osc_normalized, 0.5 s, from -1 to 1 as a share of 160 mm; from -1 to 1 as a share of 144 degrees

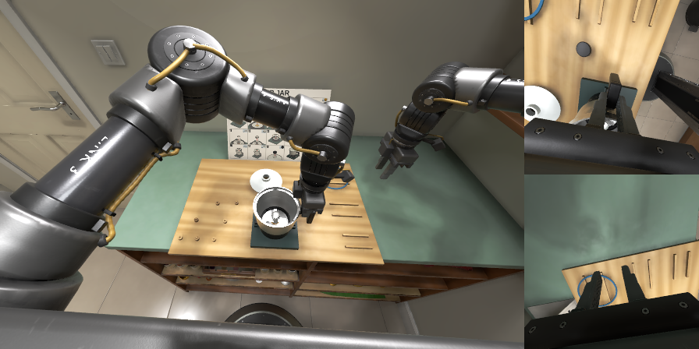R 572 -373 145, 0 0 -100, -100 -1 0, 34. L 417 -106 133, -1 -2 -100, -100 1 1, 17. Base. Camera 128 4 621, 65 3 -76, 5 -100 0

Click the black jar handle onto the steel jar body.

[0.000, 0.000, 0.000, 0.000, 0.000, 0.000, 0.38, -0.002, -0.005, 0.019, 0.000, 0.000, 0.000, 0.99, 0.000, 0.000, 0.000]
